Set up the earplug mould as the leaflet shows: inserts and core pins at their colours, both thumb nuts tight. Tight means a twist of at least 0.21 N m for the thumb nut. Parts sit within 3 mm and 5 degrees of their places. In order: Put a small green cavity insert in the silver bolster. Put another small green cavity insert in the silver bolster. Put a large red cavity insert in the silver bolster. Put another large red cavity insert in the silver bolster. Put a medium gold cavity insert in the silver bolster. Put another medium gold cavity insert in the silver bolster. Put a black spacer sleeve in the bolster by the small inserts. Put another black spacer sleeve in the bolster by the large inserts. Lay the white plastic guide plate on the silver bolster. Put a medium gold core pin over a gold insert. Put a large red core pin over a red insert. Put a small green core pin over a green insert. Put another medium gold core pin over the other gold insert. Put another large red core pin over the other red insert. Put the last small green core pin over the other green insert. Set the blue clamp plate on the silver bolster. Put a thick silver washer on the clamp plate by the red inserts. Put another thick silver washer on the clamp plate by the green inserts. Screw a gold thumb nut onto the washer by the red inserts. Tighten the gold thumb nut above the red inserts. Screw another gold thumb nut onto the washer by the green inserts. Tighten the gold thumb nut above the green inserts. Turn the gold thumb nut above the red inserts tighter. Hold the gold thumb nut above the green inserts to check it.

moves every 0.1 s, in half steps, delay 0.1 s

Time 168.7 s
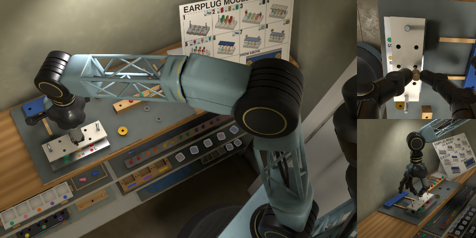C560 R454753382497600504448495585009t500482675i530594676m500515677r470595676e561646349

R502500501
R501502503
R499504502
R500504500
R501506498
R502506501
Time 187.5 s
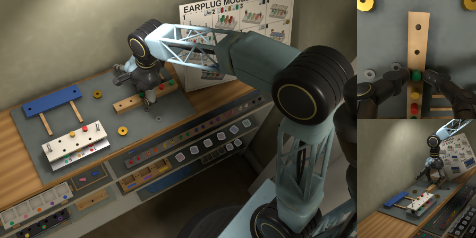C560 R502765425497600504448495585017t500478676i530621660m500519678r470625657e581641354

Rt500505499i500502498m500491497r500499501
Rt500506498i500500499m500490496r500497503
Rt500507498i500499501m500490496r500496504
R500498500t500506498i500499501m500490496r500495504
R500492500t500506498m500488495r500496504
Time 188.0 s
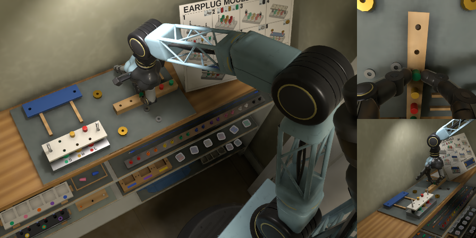C560 R502765425497600504448495585011t500481675i530618663m500516678r470620661e581641354

R501484498t500507498i500499501m500487495r500497502
R501476498i500498502m500486495r500499501
R500472500t500508497i500497502m500486494r500497502
R499468502t500509497i500497502m500485494r500495504
R493466496t500511496i500498501m500484493r500496503
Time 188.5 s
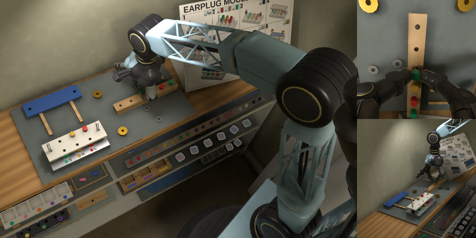C560 R502759425497600505448494585009t500481675i530613667m500514677r470614666e583640352

R481464486i500499500m500483493r500495503
R463468473t500512495i500501499m500481492r500497502
R448476463i500502499m500480491r500496503
R436484458i500502498r500493504
R434486455i500502499m500481492r500495503
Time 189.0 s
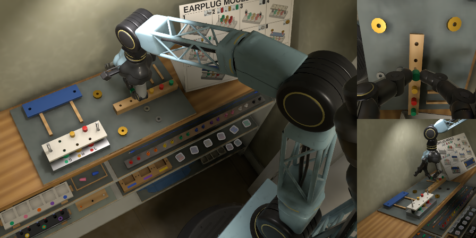C560 R492751418497600505448495585009t500482675i530608670m500514677r470608670e580640350

R436486456r500498501
R437486457i500495503r500497502
R436486458i500497502r500496502
R438486455e478508505
R439490453t500511496i500498501m500482493
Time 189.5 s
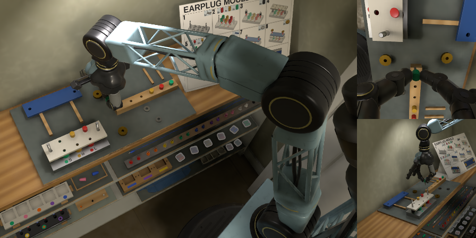C560 R474748406497600505448495585009t500482675i530606671m500514677r470601674e573642351

R440494452502498501500i500499500r500497501
R440496449
R440498449i500498501m500483493r500497501
R439498451t500510496i500495502m500484493r500496501
R440498449m500485493r500496501
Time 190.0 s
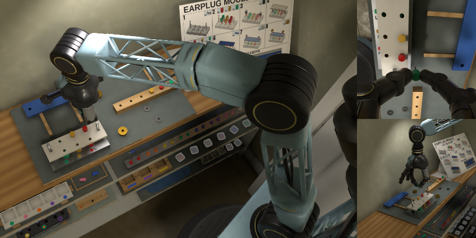C560 R458746392497600505447494585009t500482675i530603673m500514678r470597675e565645350

R452498445t500509497i500496502m500485494
R468502438i500495502m500486494
R482506430i500495502
R492508429
R497512440499500502500
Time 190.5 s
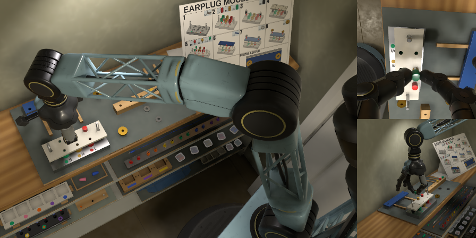C560 R450747375497600506447494585009t500482675i530595676m500514677r470594676e560646346

R500522462t500509497m500487495
R501526484
R501520494t500508497
R501510498
hold
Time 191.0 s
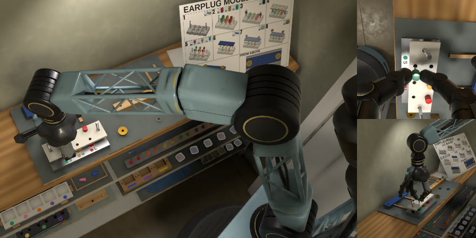C560 R450752370496600505448494585009t500482675i530595676m500514678r470594676e560646345

Rm500488495
Rt500507497
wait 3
R500502500
R500504500t500509497m500487495
R500504500
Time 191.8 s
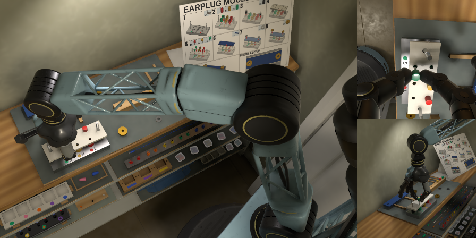C560 R450753370496600505447494585009t500481675i530595676m500514678r470594676e560646345

R500506500
R500508500
R500508500
R500506500
R500506500
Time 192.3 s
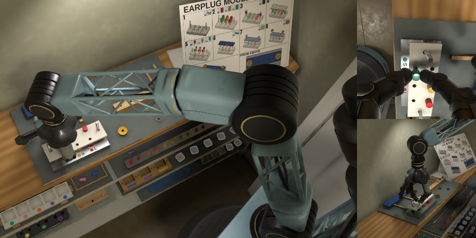C560 R450755370496600505447494585009t500482675i530595676m500514678r470594676e559646345

R499508502t500507497m500488495
R500508500
R500508500
R500506500
R502508501
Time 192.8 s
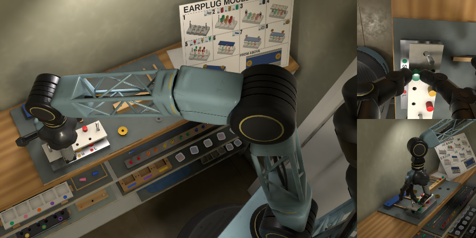C560 R449757370496600505447494585009t500482675i530595676m500514678r470594676e558647346

hold
Rt500509497m500487495
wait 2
Rt500504498m500493497
Rt500499500m500499500
Rm500501500
Rt500499500
Rt500499500m500501500
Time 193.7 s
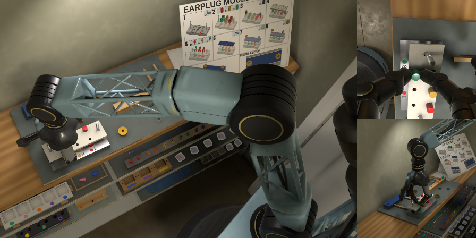C560 R450758370496600505447494585013t500480675i530595676m500516678r470594676e558647346

Ri500502499m500501500r500502499
Rt500495500i500505497m500506500r500506498
Rt500495500i500517491m500506500r500518491
Ri500520488r500520489
Rt500498500i500517490r500518488
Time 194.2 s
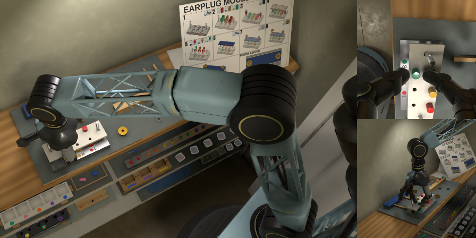C560 R450758370496600505447494585023t500475676i530609669m500522678r470609669e558647346

Ri500513491r500514489
Ri500510492r500510492
hold
Ri500504496r500503497
Rr500501499
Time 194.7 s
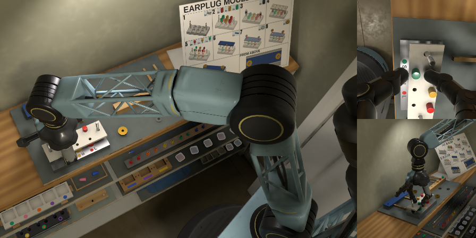C560 R450758370496600505447494585024t500475676i530623658m500522678r470624658e558647346

Rr500501499
hold
R500496500
R500488500
R500476500
R499464502
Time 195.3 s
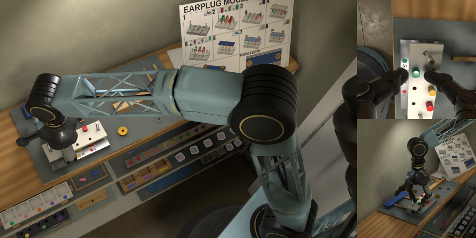C560 R450755370496600505447494585024t500475676i530624657m500522678r470625657e559646345

R504458509500502500500
R514454520
R527462536500504500500
R541478551500506500500
R550494559500506500500
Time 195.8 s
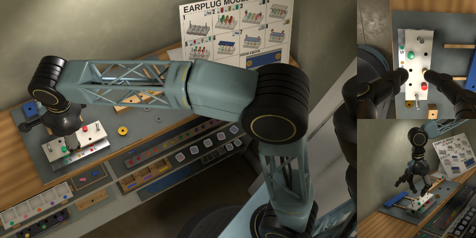C560 R455745377496600505450493586024t500475676i530624657m500522678r470625657e565644345

R552500560498506499500
R554498561498506499500
R554500561501506498500
R553498559501506498500
R553498559500506500500
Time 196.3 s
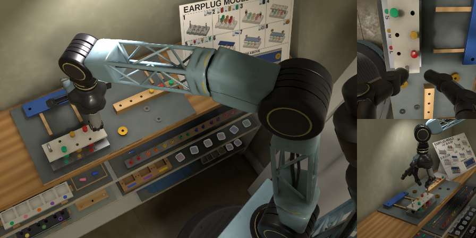C560 R469745393497600505455494589024t500475676i530624657m500522678r470625657e573641347

R554502557500506500500
R556508551501504498500
R557516549501504498500
R557520552500504500500
R560518551498504499500
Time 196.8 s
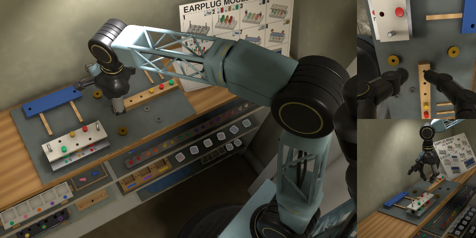C560 R484748408497600505459494591024t500475676i530624657m500523678r470625657e579640347

R557516552
R557516552501504498500
R557516552
R558516550500504500500
R557516552500504500500
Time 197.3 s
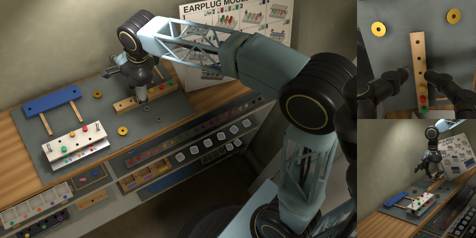C560 R500753422498600505461495592024t500475676i530624657m500523678r470625657e583639349

R552518546500504500500
R542524535
R532524524
R519520514
R510512506
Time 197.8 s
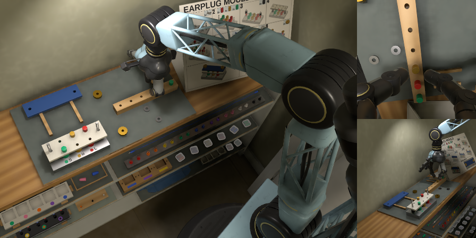C560 R510758430497600504463495593024t500475676i530624657m500523678r470625657e585639352

hold
hold
hold
hold
R500504500
R500510500
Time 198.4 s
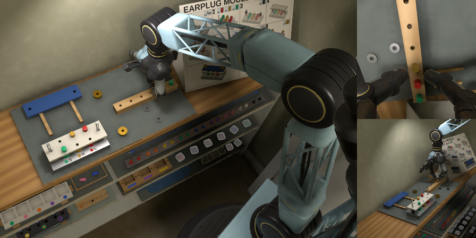C560 R511759430498600505463495593024t500475676i530624657m500523678r470625657e585639352

R498516499
R498518499
R499520497
R501520498
R500516500
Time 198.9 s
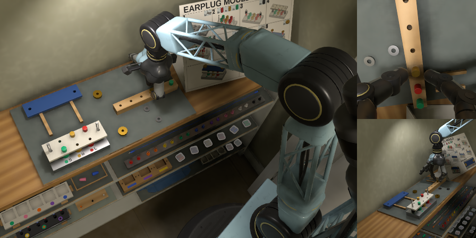C560 R510764430498600505463495593024t500475676i530624657m500523678r470625657e583640354

R500510500
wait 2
R500500500
hold
Rt500501500m500498500
Rt500504500m500495500
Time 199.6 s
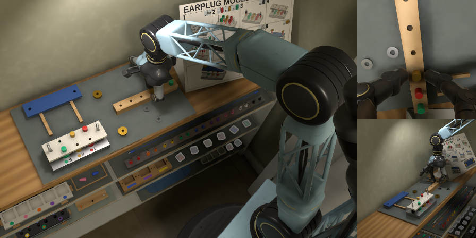C560 R510765430498600505463495593024t500475676i530624657m500522678r470625657e583640354

Rm500495500
Rt500504500m500495500
Rt500504500m500496500
Rt500505499i500498502m500491497r500498502
Rt500506498i500496503m500489496r500495504
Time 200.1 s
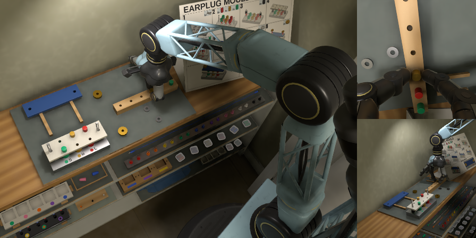C560 R510765430498600505463495593014t500480676i530624657m500517678r470624657e583640354

Rt500506498i500495504m500489496r500494505
Rt500506498i500494505m500488495r500493506
R500496500t500506498m500487495r500494505
R500488500t500506498i500495504m500485494r500493505
R501480498t500506498i500493505m500484494r500493505
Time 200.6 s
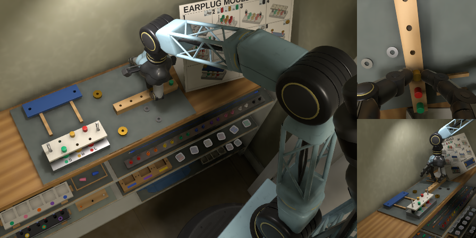C560 R510764430498600505463495593010t500483675i530617663m500515678r470615665e583640354

R501474498t500508498i500492505m500484494r500492505
R500470500t500509497i500492505r500492505
R498466499t500510496i500492505m500483493r500492505
R486464492500504500500i500493504m500484493r500492505
R469466481500508500500t500509497i500493504m500485494r500492505
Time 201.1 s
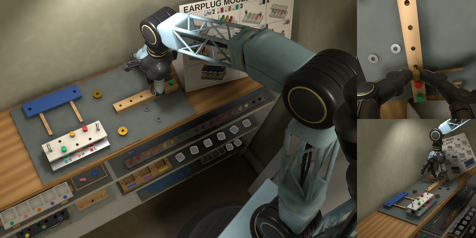C560 R509756429497600505464495593009t500482675i530606670m500514678r470604672e585639351

R453476469501514498500t500508497i500493504m500486495r500493503
R441484462500518500500i500494503m500487495
R436490458500518500500t500507497i500494503r500497501
R436488458500518500500i500495503m500488495r500498501
R436486456500518500500t500506498m500489496
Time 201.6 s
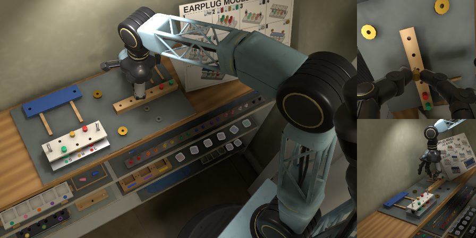C560 R494751419499600505479494598009t500482675i530597675m500515678r470596675e580640350

R436488456500518500500r500498501
R436490456500518500500
R436490456500518500500
R436490456501518503500
R437490454501520503500
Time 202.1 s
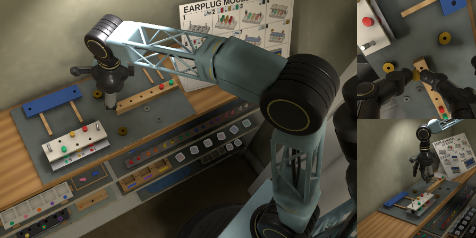C560 R477748408500600506496494600010t500482675i530595676m500515678r470595676e572642349

R442492450500522500500m500490497
R444494447500524500500
R444496447500526500500
R449494445500524500500t500505498m500491496
R462498439500516500500m500492497
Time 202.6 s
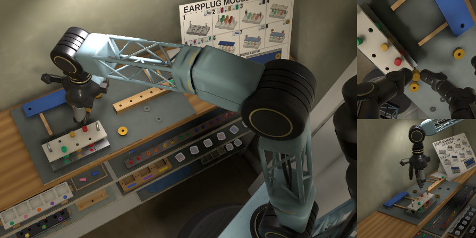C560 R461746394501600506519493598010t500482675i530595676m500515679r470595676e563645346

R476502431499508502500t500504499i500501499m500493497r500501499
R487504429499504502500i500503498m500494498r500503499
R496508434i500504498r500504498
R499518452r500504498e504498493
R501526475i500503499r500503499
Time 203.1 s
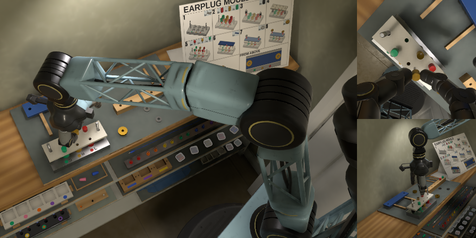C560 R458749377501600506523493597010t500481676i530598675m500515679r470598675e563644342

R501524491t500504499i500503499m500495498r500503498
R500516496t500503499i500504498r500504498
R500508500i500504498r500504498
Ri500504497m500496498r500505498
Ri500504497r500504498
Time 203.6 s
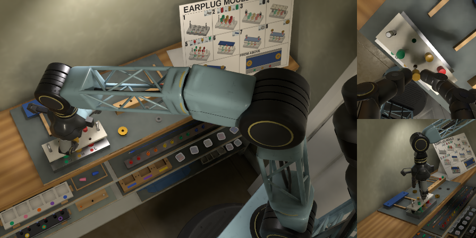C560 R458753376501600506523494597011t500481676i530603672m500515679r470604672e563645342

Ri500504498r500503498
Rt500504498i500502499m500494498r500501499
Rt500506498i500497502m500492497r500497501
Ri500493504m500491497r500493504
R500502500i500492504m500490496r500492504
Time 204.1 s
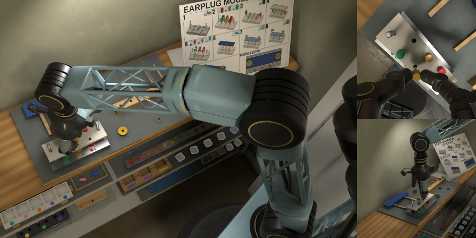C560 R458752376501600506523494597010t500482675i530604672m500516678r470604672e563645342

Ri500493504r500493504
R500504500t500506498i500494503r500495503
Rm500490497r500496502
R500504500i500497501
R500506500
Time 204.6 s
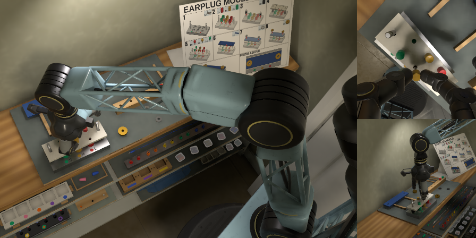C560 R458753376501600506523494597010t500482675i530596676m500515678r470595676e562645342

R500508500m500491497
R500508500t500505498m500492497
R500508500t500504498i500502499m500493497r500502499
R500508500i500505498m500494498r500504498
R500506500t500503499i500506497r500506497
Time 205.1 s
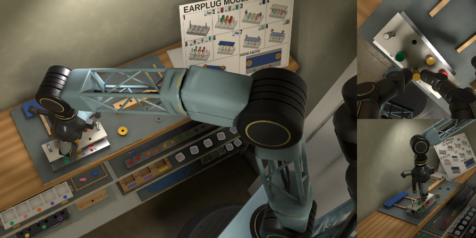C560 R458756375501600506523494597010t500482675i530596675m500515678r470596676e561645343

R500506500t500505499i500506497m500493498r500506497
R500508500t500506498i500502499m500492497r500502499
R502508501i500498501r500499501
Rt500504498m500493497
Ri500499500m500494498r500499500
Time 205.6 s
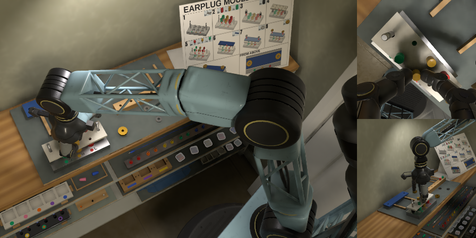C560 R458758376501600506523494597010t500482675i530599674m500515679r470600674e561645343

Ri500502499r500502499
Ri500504498m500493498r500503498
Rt500504499i500502499m500494498r500502499
Rt500501499i500499500m500498499r500499501
Rt500499500i500497501m500501500r500498501
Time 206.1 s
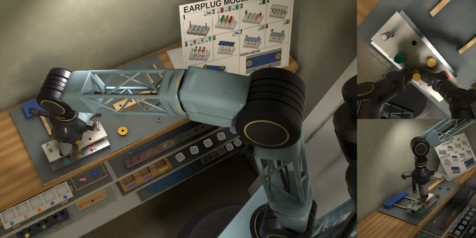C560 R458757376501600506523494597011t500482675i530601673m500516679r470601673e561645343

Ri500498501
Rt500499500m500501500
Rt500499500
Rt500496500m500503500
Rt500494500i500508496m500506499r500508496
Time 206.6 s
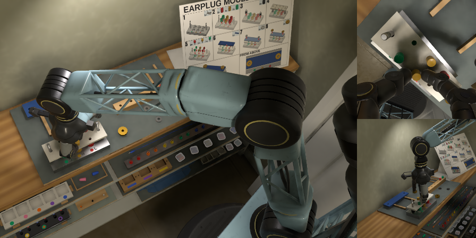C560 R458757376501600506523494597015t500480675i530599674m500518679r470599674e561645343

Ri500515491r500516491
Ri500516490r500518488
Rt500499501i500515490m500501500r500514490
Ri500511492r500509492
Ri500509493r500508494
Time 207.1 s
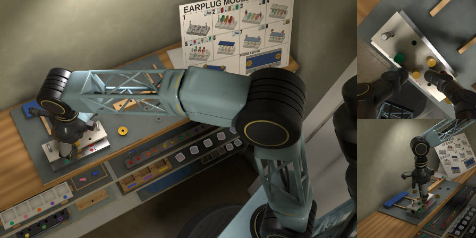C560 R458757376501600506523494597025t500475676i530619661m500523678r470619662e561645343

hold
hold
R500492500r500501499
R500482500
R502468501
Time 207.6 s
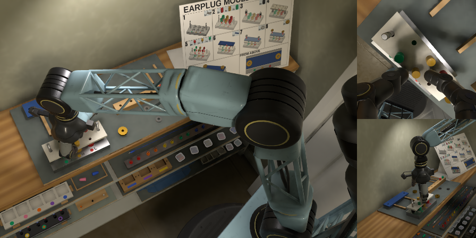C560 R458756376501600506523494597024t500475676i530624657m500523678r470624657e562645343

R501460506500498500500
R508454517500490500500
R516458531500482500500
R531472545500472500500
R539488555500466500500
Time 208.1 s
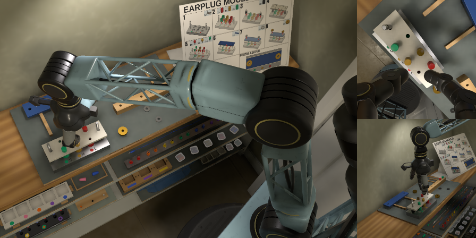C560 R462745382500600506510494599024t500475676i530624657m500523678r470624657e567643343

R543498559500464500500
R545498561500464500500
R543496559500464500500
R543500559499464497500
R548506555499472497500
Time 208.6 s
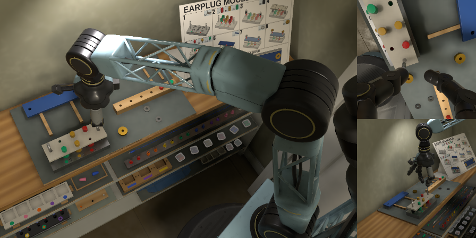C560 R473745397498600505476494597024t500475676i530624657m500523678r470624657e574641346

R555510552500480500500
R562512552502484501500
R562514552500484500500
R560516551500486500500
R561514549500486500500
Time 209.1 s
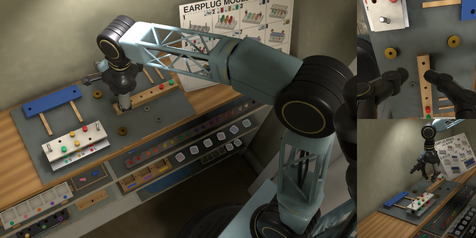C560 R489749411497600505460495591024t500475676i530624657m500523678r470624657e581639347

R561514549501486498500
R563514550501486498500
R562514552500486500500
R562514552500486500500
R562516552500486500500
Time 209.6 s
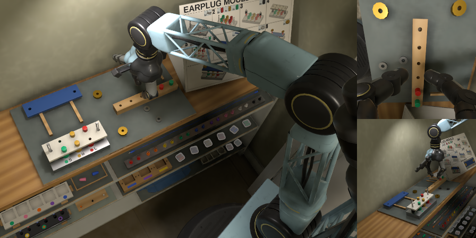C560 R506753425497600504448495585024t500475676i530624657m500523678r470624657e586639349

R558516550500486500500
R551518543501490498500
R539522531501494498500
R526522516
R515516509
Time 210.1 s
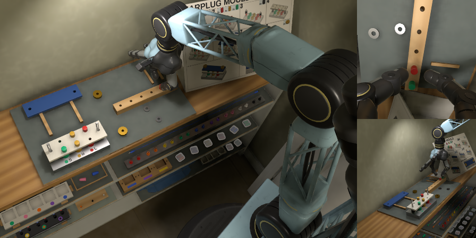C560 R518758435497600504441495580024t500475676i530624657m500523678r470624657e588639352

R505508503
hold
hold
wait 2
R500504500
R500510500
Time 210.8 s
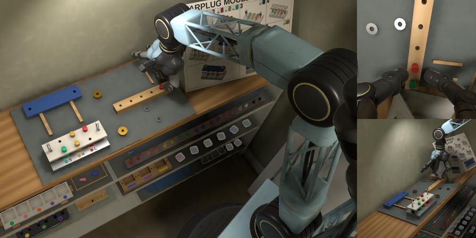C560 R519759435497600504441495580024t500475676i530624657m500523678r470624657e588639353

R500516500
R500518500
R500520500
R501520498
R501514498
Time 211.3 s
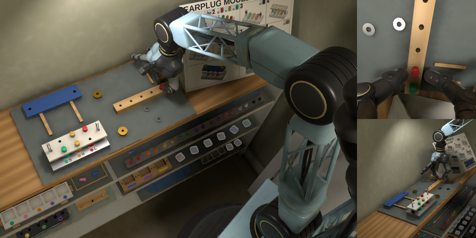C560 R519764435497600504441495580024t500475676i530624657m500523678r470624657e586640354

R500508500
R500504500
R500502500
hold
hold
